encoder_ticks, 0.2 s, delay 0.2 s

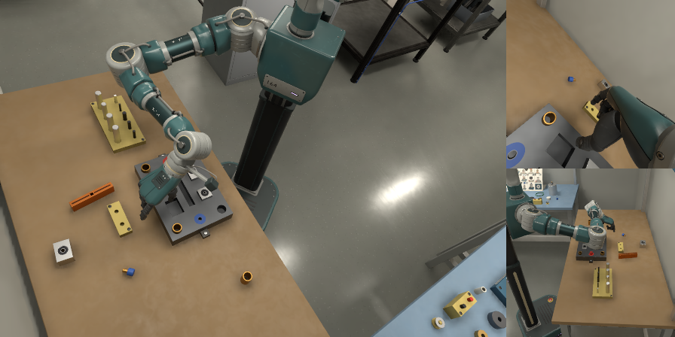R joints 72 44 -79 110 39 -94 85, 565 -150 108, -1 -6 -100, 92 -40 1, 49, tips 15 4 124, 15 93 126, 6 44 74, -10 40 66, -21 39 59. Torso joints 730. Base. Camera 934 80 980, -58 -4 -81, -37 91 21
2864,2548,1150,3297,2491,984,3012,49,15,4,124,15,93,126,6,44,74,-10,40,66,-21,39,59,730,0,0,2048

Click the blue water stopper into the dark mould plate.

2932,2439,1092,3126,2492,986,2801,23,15,23,124,16,75,125,6,44,74,-10,40,66,-21,39,59,730,0,0,2048
